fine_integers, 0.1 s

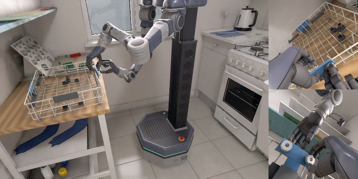R 500 55 934, 100 9 -1, 1 0 100, 20, tips 14 29 124, 24 65 125, 6 64 126, -10 43 56, -22 41 51. L 516 98 957, 0 0 -100, -99 -12 0, 20, tips 15 -30 124, 21 -64 125, 4 -66 125, -12 -64 121, -28 -66 109. Base. Camera 496 1066 1328, -18 -85 -50, -97 24 -6
50010,5470,93390,11642,12847,12722,2035,1448,2920,12421,2384,6471,12517,608,6439,12566,-1022,4292,5603,-2175,4148,5089,51638,9757,95734,23471,-20829,11,2038,1544,-2981,12370,2129,-6441,12499,407,-6596,12499,-1215,-6434,12126,-2763,-6636,10910,0,0,0

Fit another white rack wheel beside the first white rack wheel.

50005,5460,93391,11636,12843,12720,565,1486,4296,12029,2245,5886,12349,591,5868,12345,-1060,4250,5559,-2133,4144,5083,51672,9731,95465,23471,-20837,15,1769,1544,-3181,12370,2077,-6294,12495,407,-6496,12499,-1217,-6424,12129,-2769,-6651,10907,-3,2,1
